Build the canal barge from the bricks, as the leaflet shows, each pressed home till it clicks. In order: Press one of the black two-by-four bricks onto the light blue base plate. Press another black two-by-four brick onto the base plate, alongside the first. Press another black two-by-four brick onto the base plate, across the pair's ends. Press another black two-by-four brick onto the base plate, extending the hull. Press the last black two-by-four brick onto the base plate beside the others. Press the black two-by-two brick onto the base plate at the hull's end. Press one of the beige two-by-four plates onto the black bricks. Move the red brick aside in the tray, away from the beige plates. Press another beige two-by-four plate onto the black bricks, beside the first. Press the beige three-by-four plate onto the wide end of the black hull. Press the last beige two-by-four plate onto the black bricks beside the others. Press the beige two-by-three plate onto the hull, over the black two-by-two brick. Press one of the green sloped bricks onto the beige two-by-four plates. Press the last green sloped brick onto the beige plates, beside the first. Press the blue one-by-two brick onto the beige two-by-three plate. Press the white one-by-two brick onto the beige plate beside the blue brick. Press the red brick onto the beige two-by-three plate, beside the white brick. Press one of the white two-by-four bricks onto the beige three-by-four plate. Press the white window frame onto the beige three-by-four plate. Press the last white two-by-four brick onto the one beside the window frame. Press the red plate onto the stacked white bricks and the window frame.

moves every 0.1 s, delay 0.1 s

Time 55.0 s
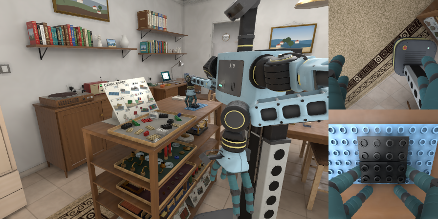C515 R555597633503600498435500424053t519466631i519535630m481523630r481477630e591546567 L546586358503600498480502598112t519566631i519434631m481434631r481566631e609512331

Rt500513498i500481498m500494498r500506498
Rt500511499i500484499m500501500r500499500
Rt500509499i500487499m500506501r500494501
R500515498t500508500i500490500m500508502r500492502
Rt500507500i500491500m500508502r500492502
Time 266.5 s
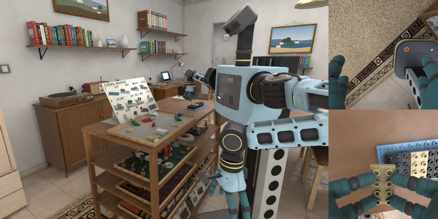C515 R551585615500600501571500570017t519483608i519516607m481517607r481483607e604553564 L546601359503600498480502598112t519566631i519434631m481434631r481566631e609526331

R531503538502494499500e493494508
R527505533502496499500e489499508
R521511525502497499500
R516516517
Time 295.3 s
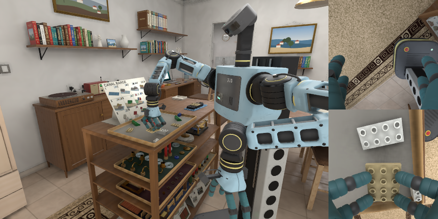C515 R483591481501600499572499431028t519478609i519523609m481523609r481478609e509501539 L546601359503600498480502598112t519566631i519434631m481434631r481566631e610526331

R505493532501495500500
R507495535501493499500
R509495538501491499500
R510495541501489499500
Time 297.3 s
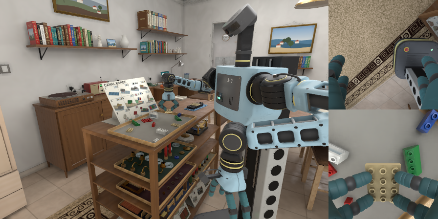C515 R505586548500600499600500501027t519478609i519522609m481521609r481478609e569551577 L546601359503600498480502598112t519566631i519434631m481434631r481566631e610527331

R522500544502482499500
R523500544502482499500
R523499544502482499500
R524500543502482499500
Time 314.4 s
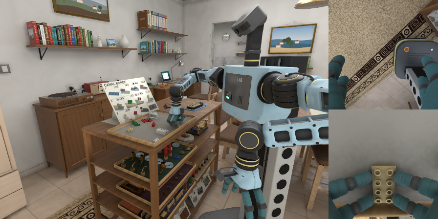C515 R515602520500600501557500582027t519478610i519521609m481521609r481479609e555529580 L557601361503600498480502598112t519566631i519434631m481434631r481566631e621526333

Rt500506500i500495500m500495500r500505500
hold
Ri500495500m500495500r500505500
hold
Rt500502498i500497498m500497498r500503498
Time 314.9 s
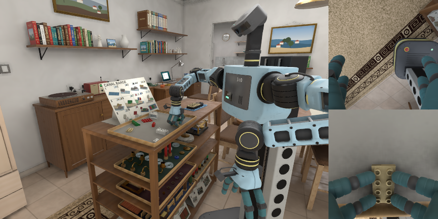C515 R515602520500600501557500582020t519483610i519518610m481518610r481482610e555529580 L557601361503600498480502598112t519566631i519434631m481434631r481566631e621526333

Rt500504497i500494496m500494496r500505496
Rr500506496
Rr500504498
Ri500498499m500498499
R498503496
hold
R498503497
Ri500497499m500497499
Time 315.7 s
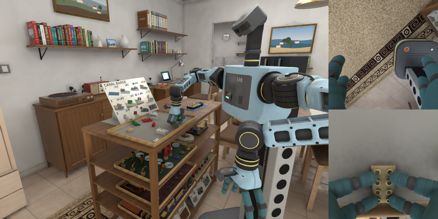C515 R515602520500600501557500582015t519485608i519516608m481515608r481485608e555529580 L557601361503600498480502598112t519566631i519434631m481434631r481566631e621526333

Rt500502499m500496498
Rt500503499i500496498r500504498
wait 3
R498502497
hold
R498501497
R497500497
Rt500502499i500497499r500503498
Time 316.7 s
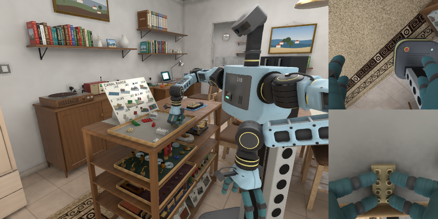C515 R516602520500600501557500582014t519485609i519516608m481515608r481485608e556529580 L557601361503600498480502598112t519566631i519434631m481434631r481566631e621526333

R497499496i500498499m500497498
R497499496
R497498496
R498498496
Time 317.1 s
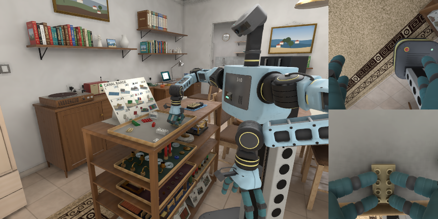C515 R515601520500600501557500582015t519485609i519516609m481515608r481485608e556529580 L557601361503600498480502598112t519566631i519434631m481434631r481566631e621526333

R498498496
R498498496
R497497497
R497497497
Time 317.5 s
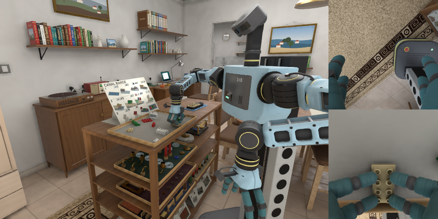C515 R515600520500600501557500582015t519485609i519516609m481515608r481485608e556530580 L557601361503600498480502598112t519566631i519434631m481434631r481566631e621526333

R497498497
hold
hold
hold
R498501496
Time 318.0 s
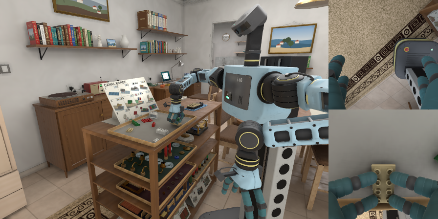C515 R515599520500600501557500582015t519485609i519516609m481515608r481485608e556530580 L557601361503600498480502598112t519566631i519434631m481434631r481566631e621526333

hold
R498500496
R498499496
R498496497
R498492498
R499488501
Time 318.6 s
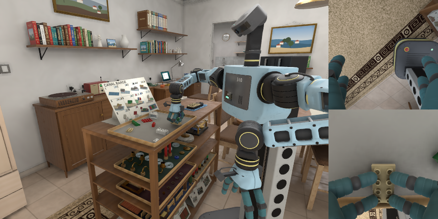C515 R515598520500600501557500582015t519485609i519516609m481515608r481485608e556530580 L557601361503600498480502598112t519566631i519434631m481434631r481566631e621526333

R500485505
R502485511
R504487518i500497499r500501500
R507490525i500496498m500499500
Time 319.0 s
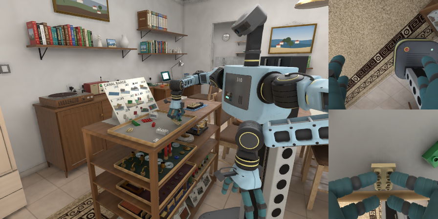C515 R516592524500600500557500582014t519485609i519516609m481512607r481488606e563538581 L557601361503600498480502598112t519566631i519434631m481434631r481566631e621526333

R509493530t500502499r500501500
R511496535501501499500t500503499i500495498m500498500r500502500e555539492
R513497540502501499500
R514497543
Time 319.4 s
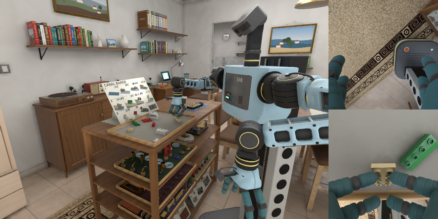C515 R519590533500600499557501582014t519485609i519516609m481511607r481489606e573547581 L557601361503600498480502598112t519566631i519434631m481434631r481566631e621526333

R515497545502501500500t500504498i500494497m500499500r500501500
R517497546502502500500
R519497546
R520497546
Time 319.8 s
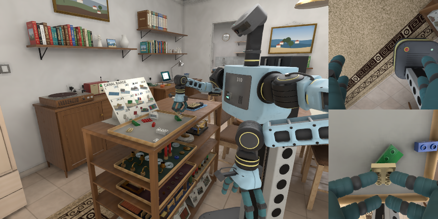C515 R524589547499600500558501581014t519486609i519516610m481510606r481490606e588555577 L557601361503600498480502598112t519566631i519434631m481434631r481566631e621526333

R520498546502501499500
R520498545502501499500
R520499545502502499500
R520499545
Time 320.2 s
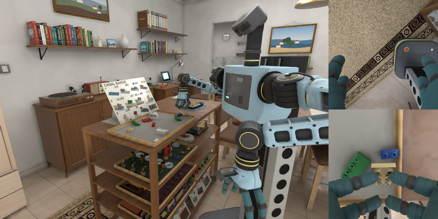C515 R530588562499600500559500581014t519486609i519516610m481510606r481490606e599558572 L557601361503600498480502598112t519566631i519434631m481434631r481566631e621526333

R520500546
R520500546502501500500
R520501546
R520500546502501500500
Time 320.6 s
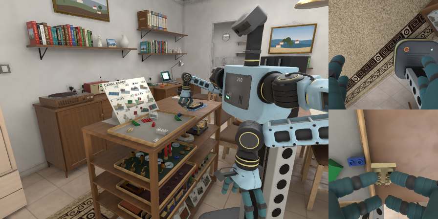C515 R538587578499600501560499580014t519486609i519516610m481510606r481490606e608558568 L557601361503600498480502598112t519566631i519434631m481434631r481566631e621526333

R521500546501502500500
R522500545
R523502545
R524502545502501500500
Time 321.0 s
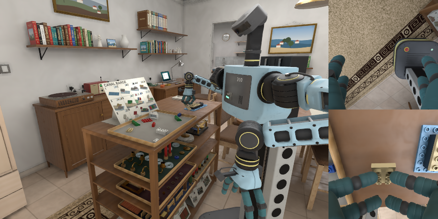C515 R544587591499600501562500579014t519486609i519516610m481510606r481490606e611557566 L557601361503600498480502598112t519566631i519434631m481434631r481566631e621526333

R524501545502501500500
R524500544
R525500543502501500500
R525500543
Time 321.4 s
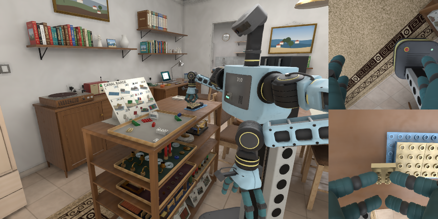C515 R551588605499600501562500578014t519486609i519516610m481510606r481490606e613555566 L557601361503600498480502598112t519566631i519434631m481434631r481566631e621526333

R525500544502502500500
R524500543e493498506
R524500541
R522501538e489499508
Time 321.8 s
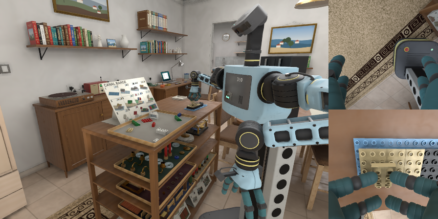C515 R559588619499600502564499577014t519486609i519516610m481510606r481490606e614553567 L557601361503600498480502598112t519566631i519434631m481434631r481566631e621526333

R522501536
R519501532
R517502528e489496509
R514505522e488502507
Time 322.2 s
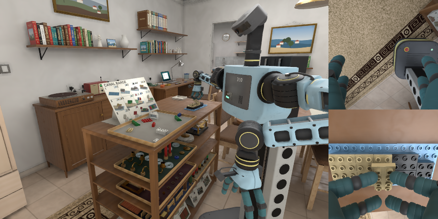C515 R566588631499600502564499577014t519486609i519516610m481510606r481490606e611552569 L557601361503600498480502598112t519566631i519434631m481434631r481566631e621526333

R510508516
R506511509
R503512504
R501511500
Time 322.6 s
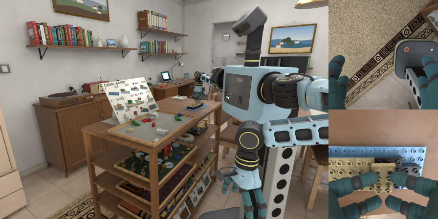C515 R570590636499600502564499577014t519486609i519516610m481510606r481490606e609553570 L557601361503600498480502598112t519566631i519434631m481434631r481566631e621527333

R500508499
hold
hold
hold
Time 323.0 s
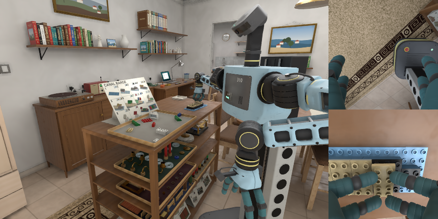C515 R570593636499600503564498577014t519486609i519516610m481510606r481490606e609554570 L557601361503600498480502598112t519566631i519434631m481434631r481566631e621527333

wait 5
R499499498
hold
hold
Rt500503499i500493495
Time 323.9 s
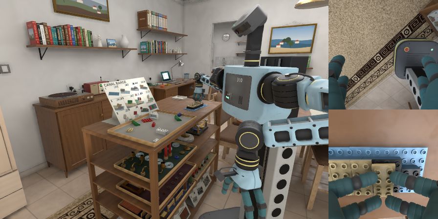C515 R570593636499600503564498577014t519486609i519516610m481510606r481490606e609554570 L557601361503600498480502598112t519566631i519434631m481434631r481566631e621527333

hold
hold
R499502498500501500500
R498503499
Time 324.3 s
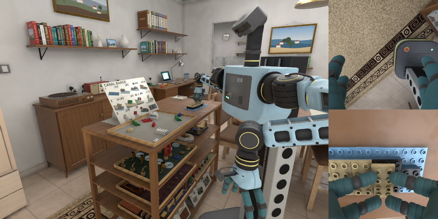C515 R570593636499600503564498577014t519485610i519515609m481510606r481490606e609554570 L557601361503600498480502598112t519566631i519434631m481434631r481566631e621527333

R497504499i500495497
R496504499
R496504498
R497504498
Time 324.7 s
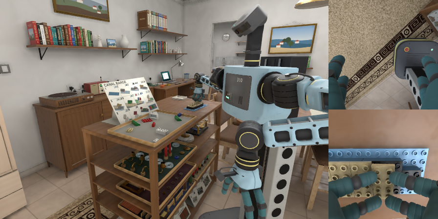C515 R570594637499600503565498576014t519485610i519515609m481510606r481490606e608554570 L557601361503600498480502598112t519566631i519434631m481434631r481566631e621527333

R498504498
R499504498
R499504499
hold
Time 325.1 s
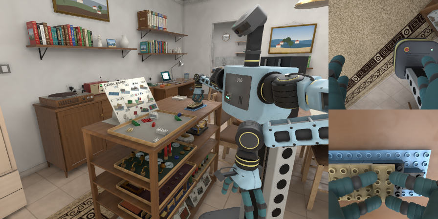C515 R569595637499600503565498576014t519485610i519515609m481510606r481490606e608555570 L557601361503600498480502598112t519566631i519434631m481434631r481566631e621527333

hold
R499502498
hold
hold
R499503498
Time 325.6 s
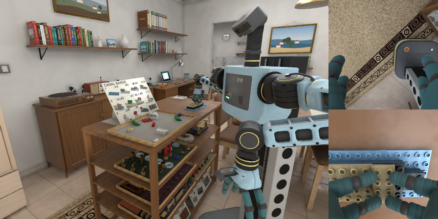C515 R569595637499600503565498576014t519485610i519515609m481510606r481490606e608555570 L557601361503600498480502598112t519566631i519434631m481434631r481566631e621527333

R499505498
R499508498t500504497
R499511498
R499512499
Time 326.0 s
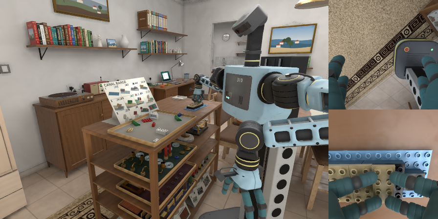C515 R569596637499600503565498576014t519486609i519515609m481510606r481490606e608555570 L557601361503600498480502598112t519566631i519434631m481434631r481566631e621527333

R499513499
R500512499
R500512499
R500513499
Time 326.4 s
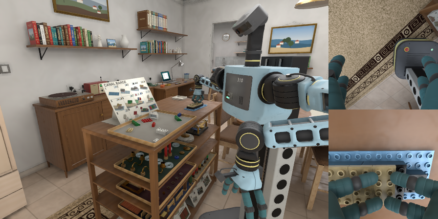C515 R569597637499600504565498576014t519486608i519516608m481509605r481491604e608555570 L557601361503600498480502598112t519566631i519434631m481434631r481566631e621527333

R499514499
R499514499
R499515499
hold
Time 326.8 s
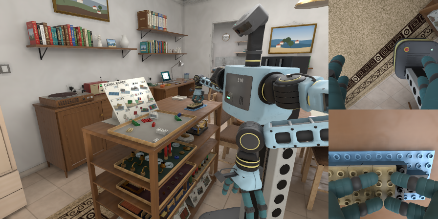C515 R569597637498600504565498576014t519487607i519517607m481508604r481492604e608555570 L557601360503600499480502598112t519566631i519434631m481434631r481566631e620527333

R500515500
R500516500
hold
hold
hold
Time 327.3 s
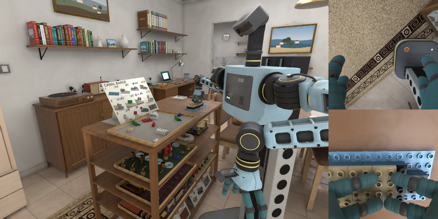C515 R569597637498600505565498576014t519487607i519517607m481508604r481492603e608555570 L557601360503600499480502598112t519566631i519434631m481434631r481566631e620527333

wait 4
R499505500499500500500
R500507500t500502501i500495500r500498503
R501505499499500499500t500501500i500498500m500500501r500500501
R501503499t500499500i500501500m500501500r500499500
R501501499t500497500i500504500m500504500r500497500
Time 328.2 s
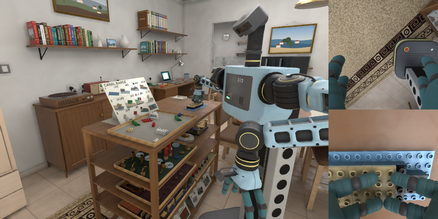C515 R569597637498600504565498576014t519486607i519517607m481508604r481492603e608555569 L557601361503600498480502598112t519566631i519434631m481434631r481566631e620527333

R500498499t500496500i500505500r500496500
R500495499i500504500
R499492498t500494500i500504500m500508501r500493501
R498488498t500493502i500504502m500512504r500489504
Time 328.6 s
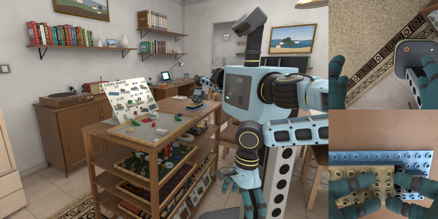C515 R569597637499600503565498576022t519483607i519520607m481511604r481489603e608555569 L557600361503600498480502598112t519566631i519434631m481434631r481566631e621527333

R498484498499501500500t500494502m500512505r500489505
R498480498498504499500t500496502i500503502r500491505
R498478498496508498500m500505503
R498479498r500497502
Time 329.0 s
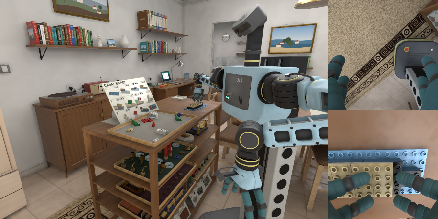C515 R569592637499600503566499575032t519476609i519524609m481522608r481478608e608553571 L557600361503600498480502598112t519566631i519434631m481434631r481566631e621527333

R499482499
R499488499499502499500
Rm500501500
R499498498
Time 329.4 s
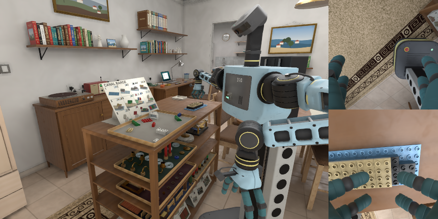C515 R569586637501600500570500571034t519475609i519525609m481525610r481475610e606550573 L557600361503600498480502598112t519566631i519434631m481434631r481566631e621527333

hold
hold
B500500505
B500500518
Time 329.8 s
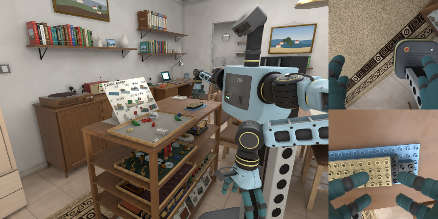C515 R569585637501600499570500571034t519475609i519525609m481525610r481475610e606549573 L557600361503600498480502598112t519566631i519434631m481434631r481566631e621527333

B500500533
B500500539
B500500531
B500500515
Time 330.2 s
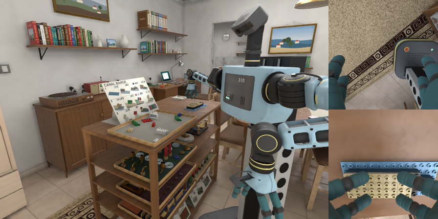C515 R551585633501600500563500578034t519475609i519525609m481525610r481475610e595549572 L567601357503600499470502595112t519566631i519434631m481434631r481566631e634527335

hold
hold
hold
hold
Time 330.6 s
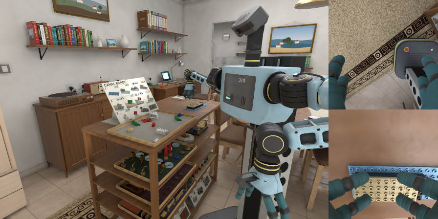C515 R550585632501600500562500578034t519475609i519525609m481525610r481475610e594549572 L568601356503600499469502595112t519566631i519434631m481434631r481566631e634527336

R499499497
R498497495
R495496491
R491497487
R486497482
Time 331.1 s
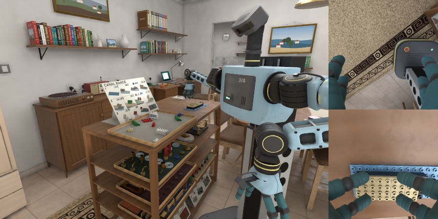C515 R550584631501600500562500578034t519475609i519525609m481525610r481475610e594550572 L568601356503600498469502595112t519566631i519434631m481434631r481566631e634527335

R482498477500501500500
R478499472500502500500
R475499467500504500500
R471499462500505500500
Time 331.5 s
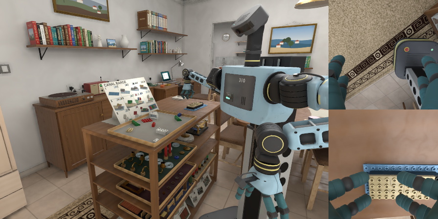C515 R544584625501600500563499577034t519475609i519525609m481525610r481475610e595551571 L568601356503600498469502595112t519566631i519434631m481434631r481566631e634527335

R467498458499507500500
R463499453499508500500e488512499
R460500450499510500500
R457500447499511500500
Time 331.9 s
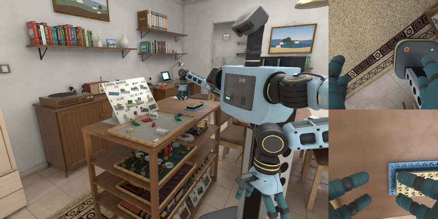C515 R534583612501600500569499573034t519475609i519525609m481525610r481475610e593554571 L568601356503600498469502595112t519566631i519434631m481434631r481566631e634527335

R456500446500512500500
R456501446500514500500e481503504
R456501446500514501500
R456502445499515501500e481491509
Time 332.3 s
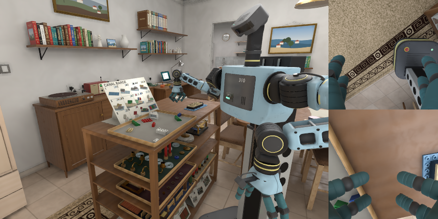C515 R521583596502600501578498563034t519475609i519525609m481525610r481475610e587557571 L568601356503600498469502595112t519566631i519434631m481434631r481566631e634526335

R455501444499514501500
R455502444499515500500
R454502444499515500500
R454503445499515500500
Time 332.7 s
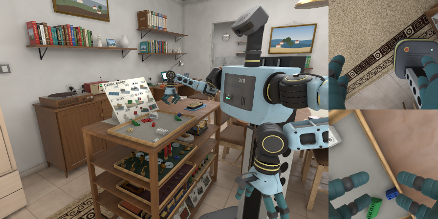C515 R508584579502600501587498550034t519475609i519525609m481525610r481475610e579554574 L568601356503600498469502595112t519566631i519434631m481434631r481566631e634527336

R454503445499515501500
R455503446499515501500
R456503446499515501500
R456502445500514501500e459468502
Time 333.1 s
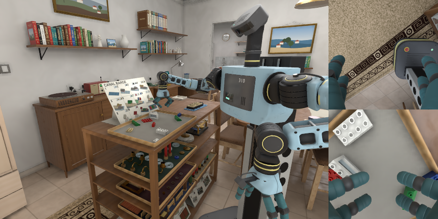C515 R494585562502600500594498535034t519475609i519525609m481525610r481475610e566549576 L568601356503600498469502595112t519566631i519434631m481434631r481566631e634527336

R456502445500514501500
R455502445500515501500
R455503445499515501500
R454504446499515501500
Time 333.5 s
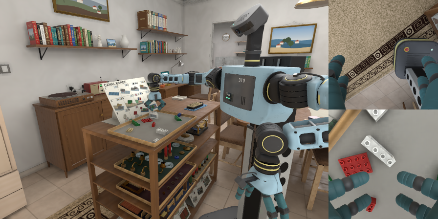C515 R479585544502600501598498519034t519475609i519525609m481525610r481475610e545531575 L568601356503600498469502595112t519566631i519434631m481434631r481566631e634526336

R454506446499515501500
R455506446499515502500
R456506445499515502500
R457506447499514502500
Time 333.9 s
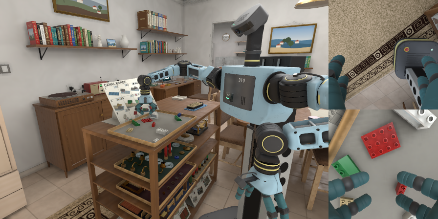C515 R467587530502600501600498505034t519475609i519525609m481525610r481475610e532516566 L568601356503600498469502595112t519566631i519434631m481434631r481566631e634526336

R459507450499512502500e463479453
R462508454500511502500e469482453
R465508459500509502500
R470508464500508502500
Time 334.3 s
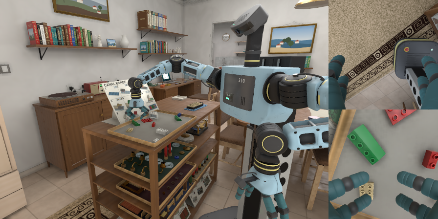C515 R456589515502600501600498492034t519475609i519525609m481525610r481475610e518508549 L568601356503600498469502595112t519566631i519434631m481434631r481566631e635527336

R475509469499506501500
R480509475499505501500
R484510480
R489509486
